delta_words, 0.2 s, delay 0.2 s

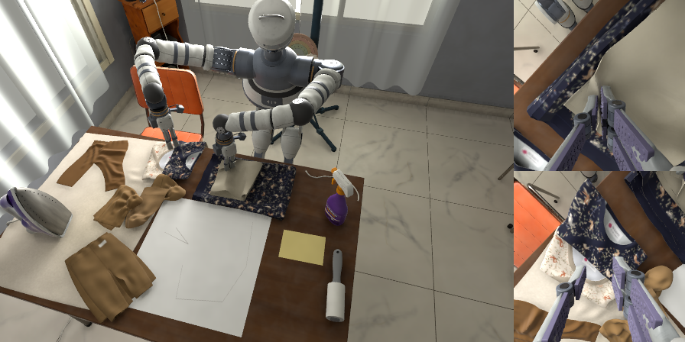R -369 934 903, 0 100 0, 53 0 -85, 36. L -148 1036 858, -1 100 2, 53 2 -85, 3. Camera 1064, -3 78 62, 100 3 0

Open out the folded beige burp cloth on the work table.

R right 0 L right 0 tipaway 0 close 3
